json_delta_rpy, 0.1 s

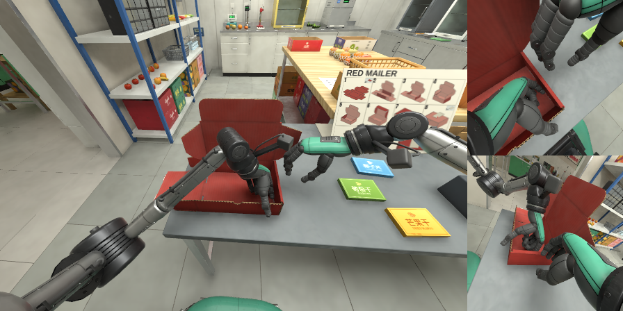R 455 -143 106, -10 27 -96, 42 88 20, 29, tips 15 25 125, 21 68 125, 4 69 125, -12 69 122, -27 71 109. L 405 -75 38, -55 -32 -77, -84 26 48, 50, tips 14 -2 124, 15 -91 126, 6 -44 74, -10 -40 66, -21 -39 59. Base. Head 4 32. Camera 179 7 441, 71 6 -70, 7 -100 -1

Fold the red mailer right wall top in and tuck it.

{"right": {"position": {"x": 1.2, "y": 0.7, "z": 0.1}, "rotation": {"roll": -0.8, "pitch": -2.1, "yaw": 3.3}}, "left": {"grip": 0.63, "thumb": {"thumb_x": 0.8, "thumb_y": 1.3, "thumb_z": 0.0}, "index": {"index_x": -0.2, "index_y": -1.2, "index_z": -1.0}}}
